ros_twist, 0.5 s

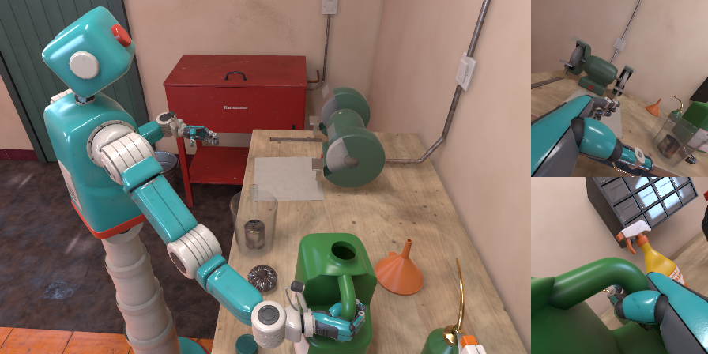R 209 -608 1092, 100 -5 2, -5 -100 3, 0, tips 23 42 66, 13 24 48, 3 22 47, -6 20 44, -15 22 46. L 334 69 1061, -28 -95 -12, -96 28 -3, 63, tips 10 8 81, 14 -69 82, 3 -70 83, -8 -70 80, -19 -69 68. Camera -166 -793 1657, 52 61 -60, 75 -66 -1

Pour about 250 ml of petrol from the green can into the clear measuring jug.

right_twist: {linear: {x: -0.031, y: 0.064, z: 0.112}, angular: {x: -0.28, y: -0.03, z: 0.18}}
right_gripper: {position: 0.000}
right_thumb: {thumb_x: 0.000, thumb_y: 0.000, thumb_z: 0.000}
right_index: {index_x: 0.000, index_y: 0.000, index_z: 0.000}
right_middle: {middle_x: 0.002, middle_y: 0.002, middle_z: -0.003}
right_ring: {ring_x: 0.000, ring_y: 0.000, ring_z: 0.000}
right_little: {little_x: 0.000, little_y: 0.003, little_z: 0.000}
left_twist: {linear: {x: 0.000, y: 0.000, z: 0.000}, angular: {x: 0.00, y: 0.00, z: 0.00}}
left_gripper: {position: 0.063}
left_thumb: {thumb_x: 0.000, thumb_y: 0.000, thumb_z: 0.000}
left_index: {index_x: 0.000, index_y: 0.000, index_z: 0.000}
left_middle: {middle_x: 0.000, middle_y: 0.000, middle_z: 0.000}
left_ring: {ring_x: 0.000, ring_y: 0.000, ring_z: 0.000}
left_little: {little_x: 0.000, little_y: 0.000, little_z: 0.000}
